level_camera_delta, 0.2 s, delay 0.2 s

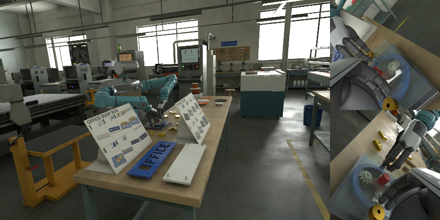R -117 454 1526, 5 100 8, 58 -9 81, 31, tips 15 24 124, 21 69 125, 4 69 125. L -55 455 1678, 6 100 1, 39 -4 92, 30, tips 15 -24 124, 21 -69 125, 4 -69 125. Base. Camera 518, -1 23 97, 100 6 0

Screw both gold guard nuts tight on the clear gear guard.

R500501500496436495499t500500500m500500500 L500501499497436500501t500500500i499498500m500500500 B500500500
